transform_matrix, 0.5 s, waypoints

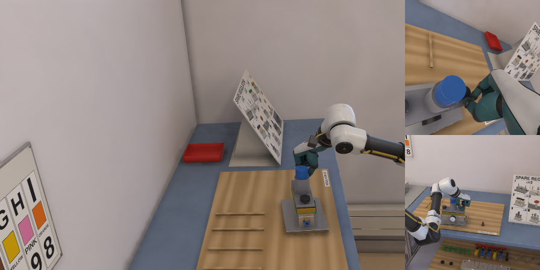R 500 -448 109, -2 -1 -100, 68 -73 -1, 0, tips 25 45 120, 18 46 119, 7 45 62, -10 43 56, -22 42 51. Base. Camera 737 746 776, 4 -92 -39, -99 0 -12
matrix: 0.734 0.679 -0.018 0.500 0.679 -0.734 -0.009 -0.448 -0.019 -0.006 -1.000 0.109; gripper: 0.000; thumb: 0.025 0.045 0.120; index: 0.018 0.046 0.119; middle: 0.007 0.045 0.062; ring: -0.010 0.043 0.056; little: -0.022 0.042 0.051
base: 0.000 0.000 0.000

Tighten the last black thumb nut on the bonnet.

matrix: 0.670 0.743 -0.002 0.509 0.743 -0.670 -0.001 -0.446 -0.002 0.000 -1.000 0.130; gripper: 0.015; thumb: 0.015 0.026 0.124; index: 0.015 0.067 0.125; middle: 0.007 0.043 0.072; ring: -0.010 0.041 0.065; little: -0.021 0.040 0.058
